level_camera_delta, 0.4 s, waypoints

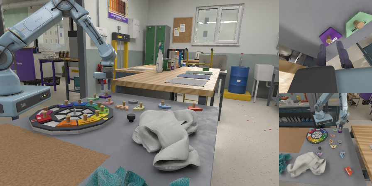R -175 208 1006, 0 100 0, -91 0 -42, 26. Base. Camera 268, 1 23 97, 100 -3 0

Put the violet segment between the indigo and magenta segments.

R499504500500500500501 B500500500
